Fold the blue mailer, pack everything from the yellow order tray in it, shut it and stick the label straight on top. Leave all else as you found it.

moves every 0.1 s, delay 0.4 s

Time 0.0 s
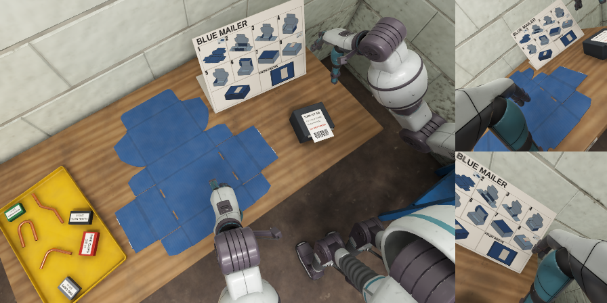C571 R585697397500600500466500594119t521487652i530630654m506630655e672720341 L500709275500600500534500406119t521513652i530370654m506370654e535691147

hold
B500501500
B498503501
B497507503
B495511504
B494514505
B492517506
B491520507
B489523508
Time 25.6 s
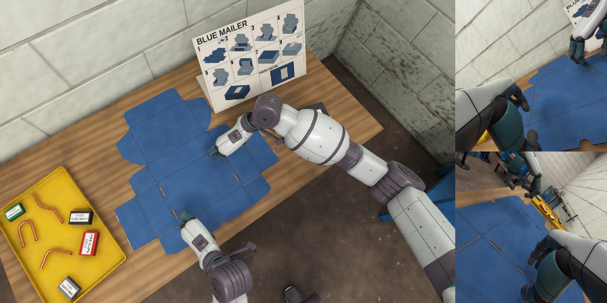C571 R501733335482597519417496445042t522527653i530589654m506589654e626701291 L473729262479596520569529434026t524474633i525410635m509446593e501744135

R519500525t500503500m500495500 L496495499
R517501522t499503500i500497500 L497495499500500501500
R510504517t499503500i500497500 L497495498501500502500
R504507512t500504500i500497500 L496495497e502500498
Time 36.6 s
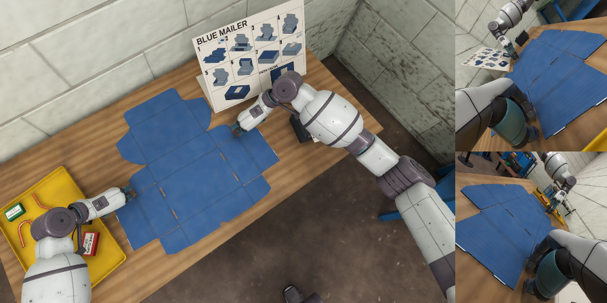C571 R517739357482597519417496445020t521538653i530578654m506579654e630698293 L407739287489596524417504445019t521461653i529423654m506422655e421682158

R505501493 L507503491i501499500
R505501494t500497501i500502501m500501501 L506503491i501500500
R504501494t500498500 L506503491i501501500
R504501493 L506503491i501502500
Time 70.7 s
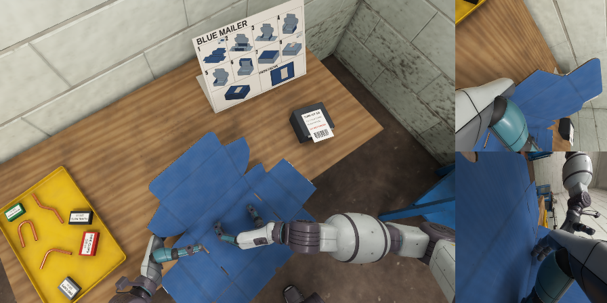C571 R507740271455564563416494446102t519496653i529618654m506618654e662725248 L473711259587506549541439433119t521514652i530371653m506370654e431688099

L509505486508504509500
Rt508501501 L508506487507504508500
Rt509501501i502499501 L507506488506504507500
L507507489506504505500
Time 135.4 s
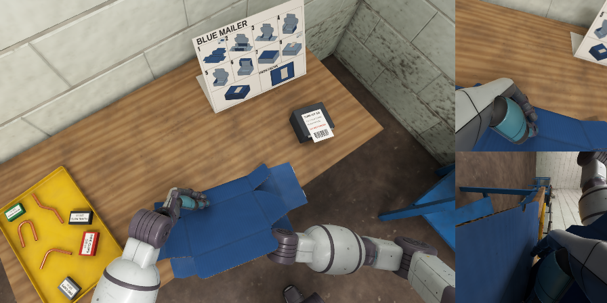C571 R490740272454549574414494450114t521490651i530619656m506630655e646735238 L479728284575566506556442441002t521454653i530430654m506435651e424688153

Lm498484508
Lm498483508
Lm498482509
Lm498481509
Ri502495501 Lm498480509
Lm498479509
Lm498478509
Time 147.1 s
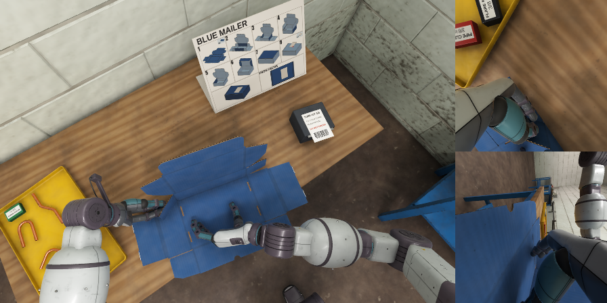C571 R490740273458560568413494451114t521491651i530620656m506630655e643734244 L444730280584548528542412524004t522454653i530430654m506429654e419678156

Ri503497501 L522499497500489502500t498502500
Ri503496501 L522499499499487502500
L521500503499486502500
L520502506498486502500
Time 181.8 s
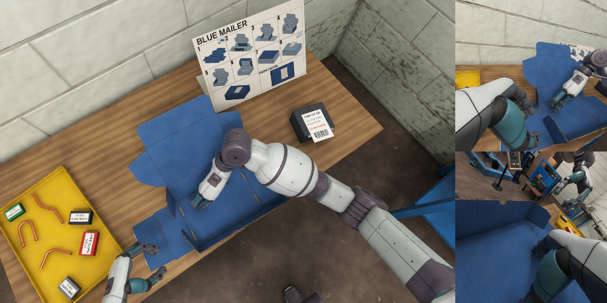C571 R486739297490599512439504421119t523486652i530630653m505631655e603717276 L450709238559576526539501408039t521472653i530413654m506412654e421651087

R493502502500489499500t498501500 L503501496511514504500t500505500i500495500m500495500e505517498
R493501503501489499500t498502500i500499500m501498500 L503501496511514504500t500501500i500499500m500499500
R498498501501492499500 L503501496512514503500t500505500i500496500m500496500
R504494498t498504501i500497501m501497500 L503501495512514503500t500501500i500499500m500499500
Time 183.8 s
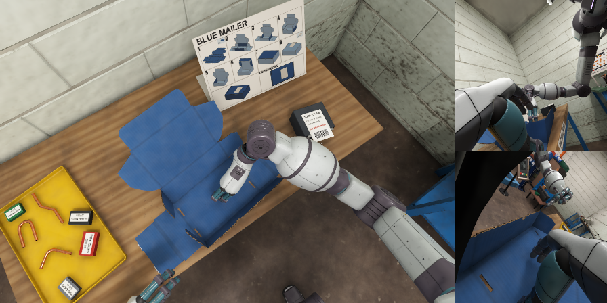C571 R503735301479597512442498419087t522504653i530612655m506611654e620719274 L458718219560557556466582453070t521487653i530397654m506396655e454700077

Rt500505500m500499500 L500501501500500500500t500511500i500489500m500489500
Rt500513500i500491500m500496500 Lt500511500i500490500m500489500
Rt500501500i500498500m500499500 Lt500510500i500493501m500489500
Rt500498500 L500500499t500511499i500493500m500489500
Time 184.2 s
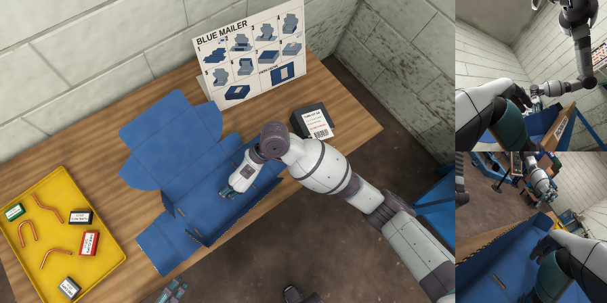C571 R508735302478597513437496422074t522511653i529606655m506605654e626720272 L462728217551553568468585458088t521496653i530388655m506388655e468708072

Li500495500
Li500495499
Li500497499
hold
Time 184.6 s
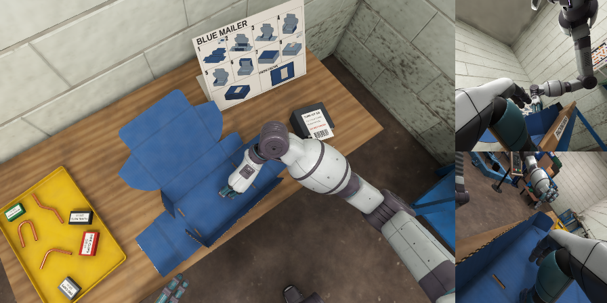C571 R507735302478597513437496422064t522517653i529601655m506603654e626720272 L462728217552553567468585458112t521508653i530377655m506376655e468708072

R501500500
hold
hold
hold
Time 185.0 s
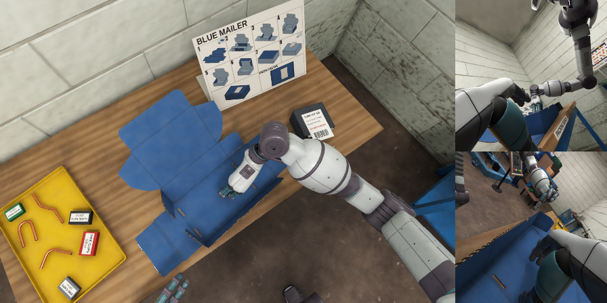C571 R507735302478597513437496422069t521513653i529602655m506603654e626720272 L461729217552553567468585458119t521514652i530371654m505370655e468708072

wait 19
R492500486498503498500
R485500472497506496500
R482500465496507496500
R482499465496506496500
R482501466496506495500
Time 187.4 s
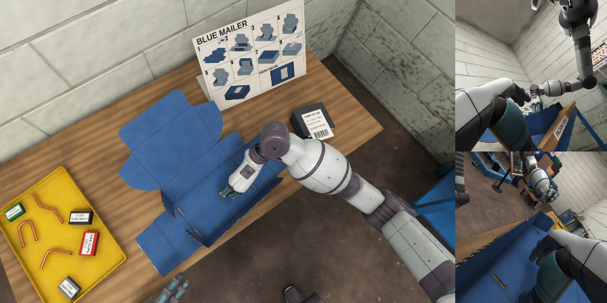C571 R507735302478597513437496422069t521513653i529602655m506603654e626720272 L461729217552553567468585458119t521514652i530371654m505370655e468708072

R483502467496507495500
R483502465496507495500
R484501466496506496500e482510485
R492501474497504498500
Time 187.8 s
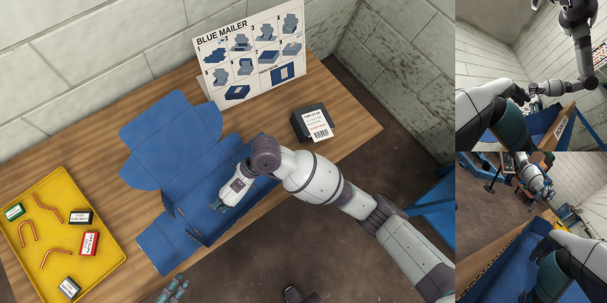C571 R500735286486599509429496430069t521513653i529602655m506603654e618724268 L461729217552553567468585458119t521514652i530371654m505370655e468708072

R500502482
R505501489500500500500
R506501491
R506501491500498500500
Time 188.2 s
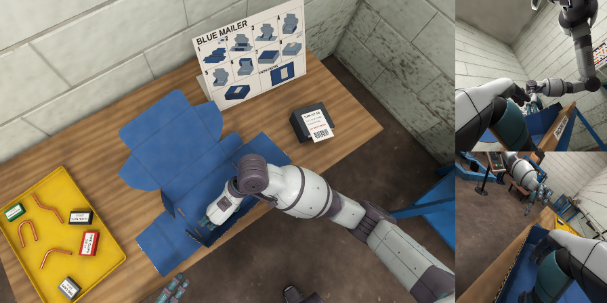C571 R494736274493600505423498436069t521513653i529603655m506603654e613727264 L461729217552553567468585458119t521514652i530371654m505370655e468708072

R507500491500497500500
R508500491499497500500i501501500
R509500491499497500500
R509500491500496500500
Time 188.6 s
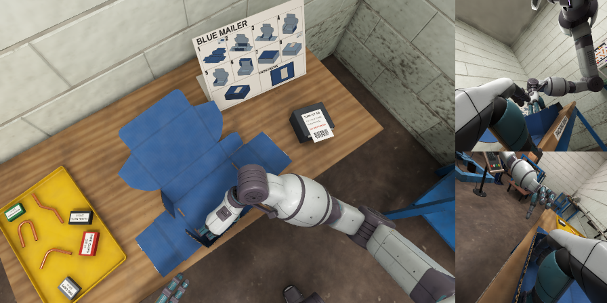C571 R495737267494600504422498437069t521513653i529603655m506603654e614729261 L462729217552553567468585458119t521514652i530371654m505370655e468708072

R509500491500496500500
R508501490500496500500
R507500492500497500500
R504499502500498500500
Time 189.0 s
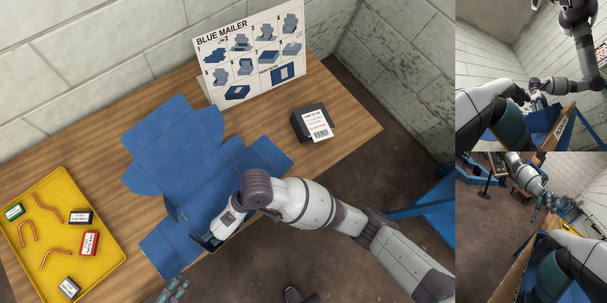C571 R498737263494600503425497434070t521513653i530603655m506603654e617729260 L461729217552553567468585458119t521514652i530371654m505370655e468708072

R500497513
R501498522501499501500
R506499528502499502500e507495506
R511500533503500503500
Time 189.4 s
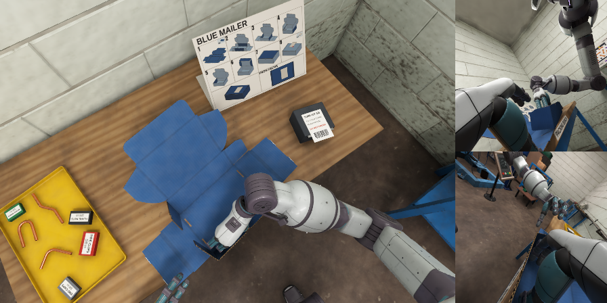C571 R501737260493600504428497430070t521513653i530603654m506603654e620730260 L461729217552553567468585458119t521514652i530371654m505370655e468708072

R514500534503500504500
R515500535503500504500
R514500536503501503500
R513501535503501503500
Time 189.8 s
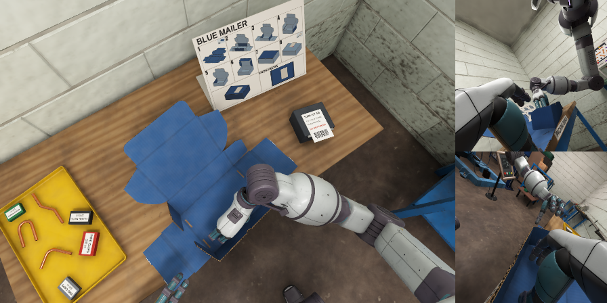C571 R503736270491599505430497429070t521513653i530603654m506603654e622727263 L461729217552553567468585458119t521514652i530371654m505370655e468708072

R513501532503500503500
R508500520502500502500
hold
R500500500 L500500500
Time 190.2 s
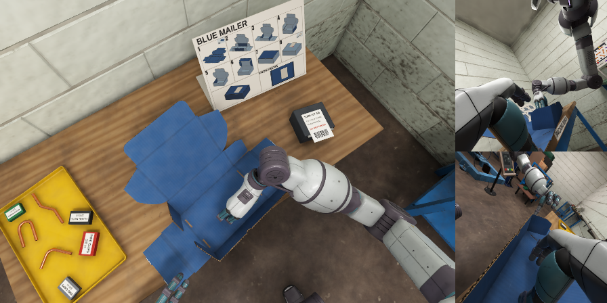C571 R508736283486599509429496429070t521513653i530603654m506603654e628724266 L462729217552553567468585458119t521514652i530371654m505370655e468708072

hold
hold
hold
hold
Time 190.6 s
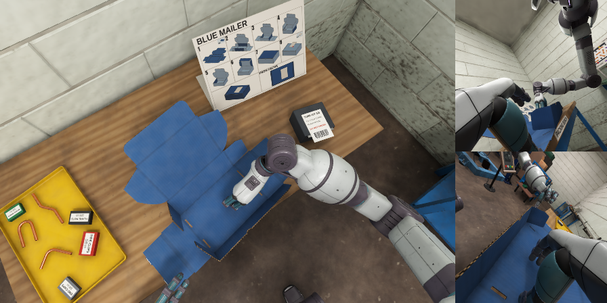C571 R512736292483598512429496429070t521513653i530603654m506603654e632722268 L462729217552553567468585458119t521514652i530371654m505370655e468708072

hold
hold
hold
hold
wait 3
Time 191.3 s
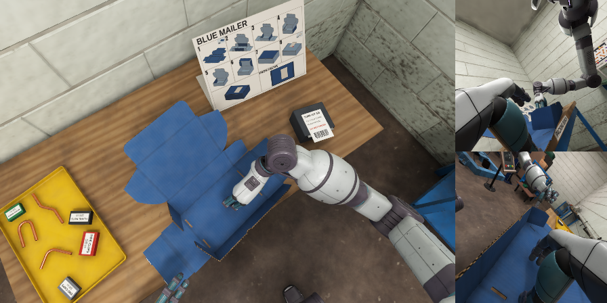C571 R512736292483598512429496429070t521513653i530603654m506603654e632722268 L462729217552553567468585458119t521514652i530371654m505370655e468708072

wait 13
R501503499500501500500 L498507500502504499500
R502507499500502500500 L496513500503509497500
R502509499500503500500 L495515502503511497500e487510525
R502508499500503500500 L496514504503511497500
R502508498500503500500 L501509508
R502509498500503500500 L505503513
R502509498 L507500515
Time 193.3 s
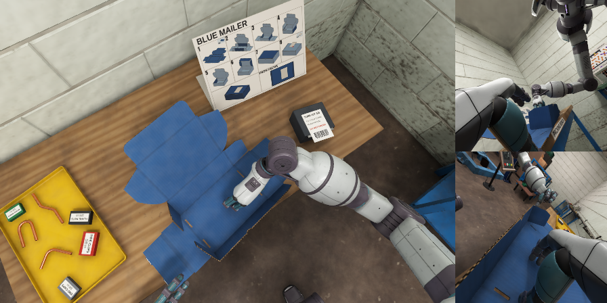C571 R513738292484598512428497431070t521513653i530603654m506603654e633723267 L461732217559549564467587463119t521514652i530371654m506370655e467710076

L506500514e496503508
Rt506499501 L504497511
L502494508
Rt507499501 L501491504
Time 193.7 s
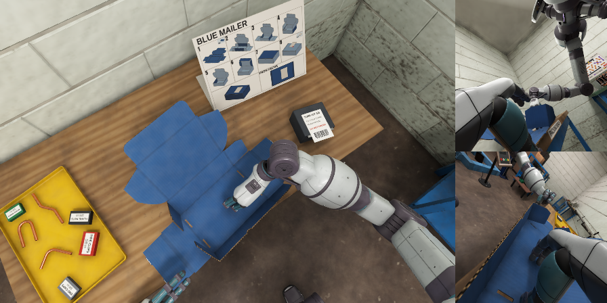C571 R513739291484598514425497434070t518513653i530603654m506603654e635724265 L462735220564546561466589468119t521514652i530371654m506370655e464714085

R501509500t508499501 L499488502
Rt509499501 L499487502
Rt510499501i501500501 L499487502t501499501
L499485502
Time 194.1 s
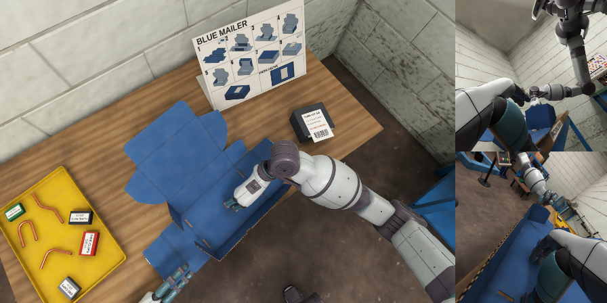C571 R513739291484598514425497434070t517513653i529603654m506603654e635724265 L464733224564547561466588468119t521514651i530371654m506370655e462715087

Rt511499501 L498482503e492493499
Rt511499500 L498482504
L498482506
Rt511499500 L500482507t499499500
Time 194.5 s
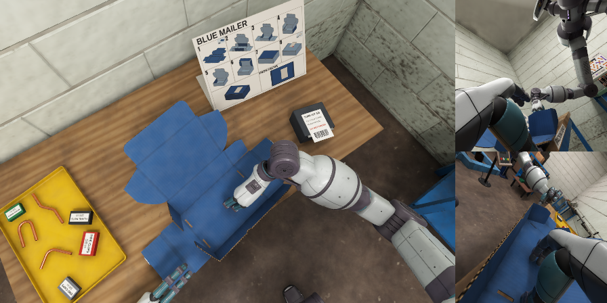C571 R513739291484598514425497434070t518513653i530603655m506603654e635724265 L463728225564547561466588468119t522515652i530371654m506370655e462714087

L501481508
Rt511499501 L503482509
L504483509e492496504
L505483509
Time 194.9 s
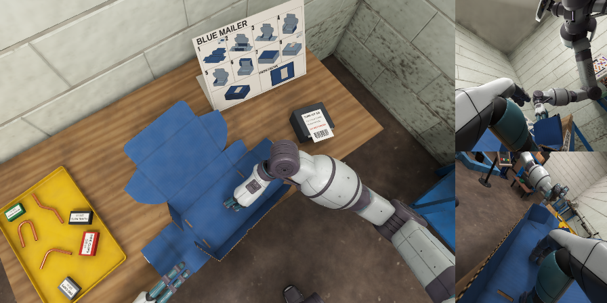C571 R513739291484598514425497434070t520513653i530603655m506603654e635724265 L463719227564547561466588468119t522514652i530371654m506370655e458711087

Ri501501499 L505483510
L505484511t499498500
L506486512
Rt511499500 L508488513501500499500
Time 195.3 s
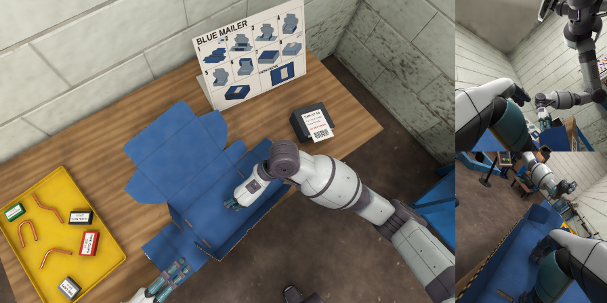C571 R513739291484598514425497434070t521513653i530603655m506603654e635724265 L464712229564547560466588467119t522514652i530371654m506370655e456710088

L510489514t499497500e497502510
L511490515
Ri500500501 L510491515501500500500t500496501
L510495516501500499500t500496501
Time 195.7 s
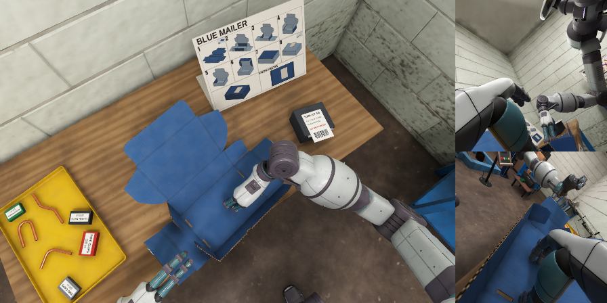C571 R513739291485598515425498434070t521513653i530604654m506603654e635724265 L467705235564547561466589468119t522514651i530371654m506370655e454710091

L511498517501500499500
L511499517502500499500
L511499515e501507512
L506499510
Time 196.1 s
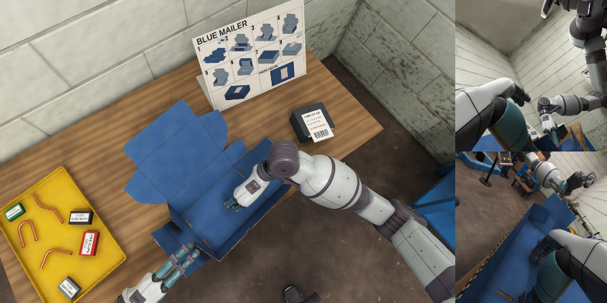C571 R513739291484598515425498434070t522512653i530603654m506603654e635724265 L472701241565546561467589468119t522511652i530371654m506370655e453712096

L502500504
hold
hold
Rt509500501
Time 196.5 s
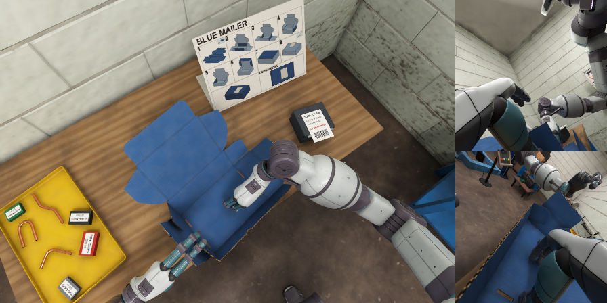C571 R513739291484598514425498434070t522513653i530603655m506603654e635724265 L476700246565544561468590470118t522509652i530371654m506370655e453714100

hold
Rt508500501
hold
Ri501500500
hold
Rt507499500
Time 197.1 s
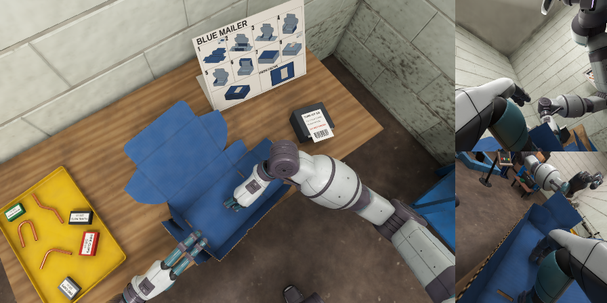C571 R513739291484598515425498434070t522513654i530603655m506603654e635724265 L476700246565544562468590470118t522509652i530371654m506370655e453714101

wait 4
Rt506500500 Lt499499500
hold
Ri500499500
hold
Ri500499500
Rt506500501
hold
hold
hold
Rt505500500 Lt500499501
L501502503500500499500
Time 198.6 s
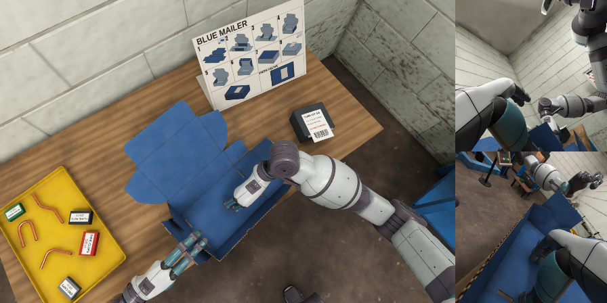C571 R513739291484598514425498434070t522512653i530603655m506603654e635724265 L476700246565544562468590470117t522508652i530371654m506370655e453714101

L503506507t500499500
L505509511501500499500t500500499
Rt505501501 L507510513
L508511512t499500500
Ri501499500 L507511511t500499501
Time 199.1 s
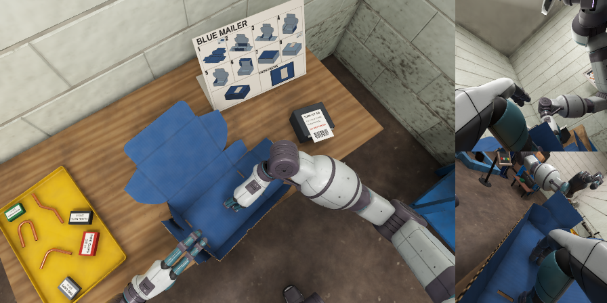C571 R513739291484598514425498434071t522512653i529603654m506603654e635724265 L477701247566544562468590470117t522508653i530371654m506370655e454715102

L507510511
L508509512
L509508512e502504508
Ri501499501 L510506512
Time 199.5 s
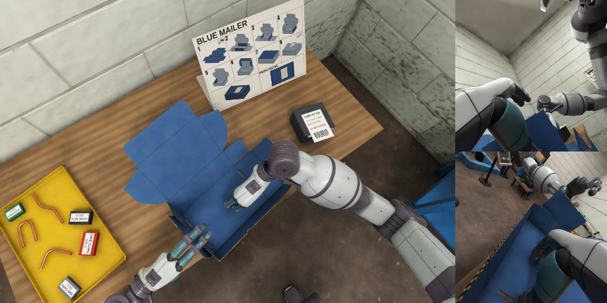C571 R513739291485598515425498434070t522513653i529603654m506603654e635724265 L479705251566543562469590471118t522509652i530371654m506370655e455718105

L509505510499500501500t500501500
Lt500501499
L502502503t500501499
hold
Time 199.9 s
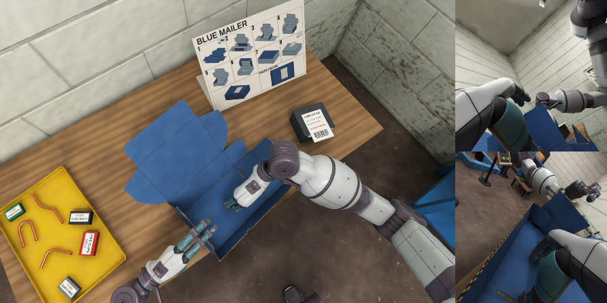C571 R513739291485598515425498434070t522513654i530603654m506603654e635724265 L483708256566543562469590471116t522507653i530371654m506370655e457721109

Ri501500500 Lt500500501
Rt504501500 Lt500499501
hold
hold
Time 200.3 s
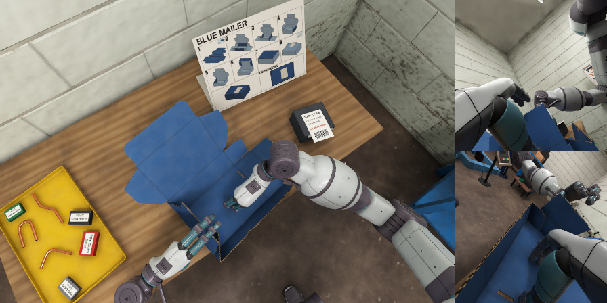C571 R513739291484598514425498434070t522513654i530603655m506603654e635724265 L485709257565545561467589470117t522508652i530371654m506370655e456721111

Lt500501500
Rt504501500i502500499 Lt500501499
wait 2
Lt500499501
Lt500499501
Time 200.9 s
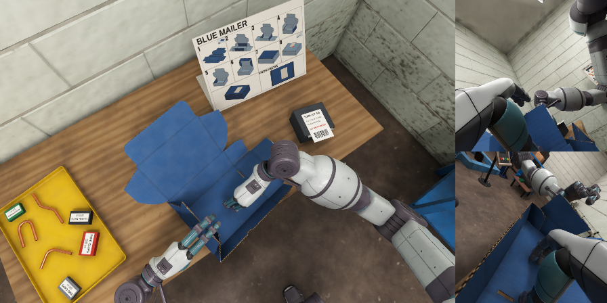C571 R513739291484598514425498434070t521513653i530603655m506603654e635724265 L484709257565545561467589469117t522508653i530371654m506370655e456721111

Ri500499501
hold
hold
Lt500501499
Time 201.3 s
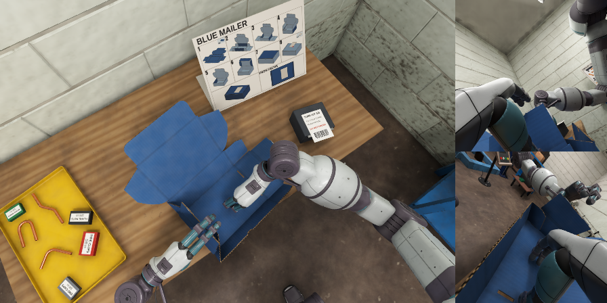C571 R513739291485598515425498434070t521513653i531604654m506603654e635724265 L485709257565545561467589470118t522508652i530371654m506370655e456721111

hold
hold
Ri500499500 Lt500499501
hold
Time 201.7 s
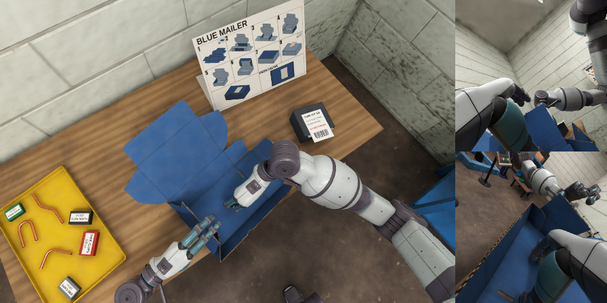C571 R513739291484598514425497434070t521512653i530603655m506603654e635724265 L485709257565545561467589469117t522508653i530371654m506370655e456721111

hold
Rt505502501 Lt501499500
Lt501500499
hold
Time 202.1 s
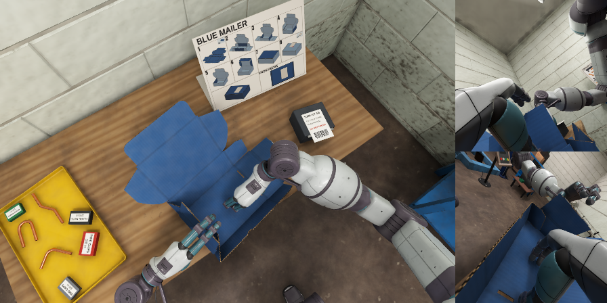C571 R513739291484598514425497434070t521512653i530603655m506603654e635724265 L485709257565545561467590470118t522509652i530371654m506370655e456721111

hold
Lt500499501
hold
hold
hold
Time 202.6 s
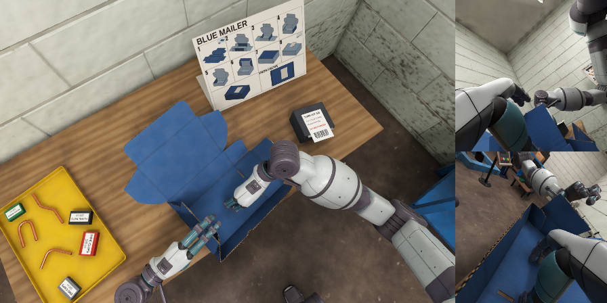C571 R513739291485598514425498434070t521513653i530603654m506603654e635724265 L485709257565545561467589470118t522508652i530371654m506370655e456721111

Ri500500501
Lt501500500
Lt501500499
hold
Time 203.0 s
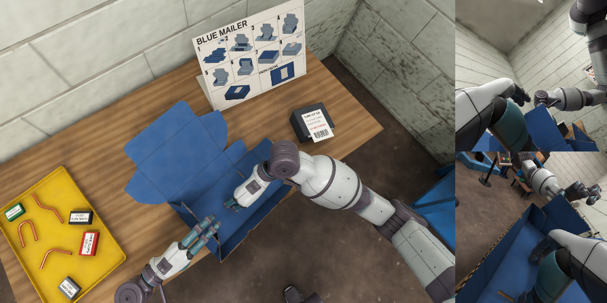C571 R513739291485598514425498434070t521513653i530603654m506603654e635724265 L485709257565545561467589470117t522508653i530371654m506370655e456721111

hold
Lt501499501
hold
Rt505501500i500500499
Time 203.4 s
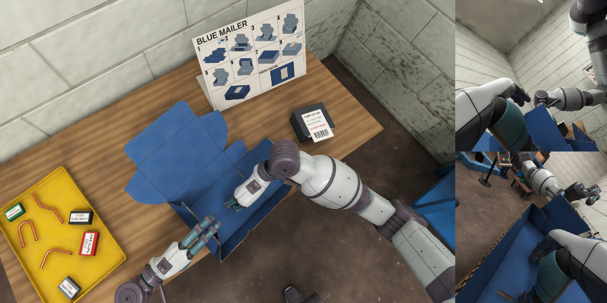C571 R513739291484598514425497434070t521513654i530603655m506603654e635724265 L485709257565545561467589470118t522508652i530371654m506370655e456721111

Lt500499500
hold
Rt506502500
hold
